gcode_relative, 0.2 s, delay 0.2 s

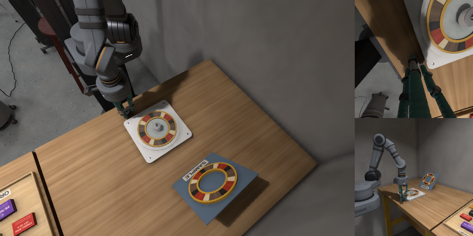R 366 -31 31, 0 0 -100, 94 35 0, 34. Base. Camera 786 -79 681, -37 28 -89, 57 82 2

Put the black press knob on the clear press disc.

G91 G1 X0.0 Y0.0 Z0.0 A0.0 B-0.2 C0.0 S48.7
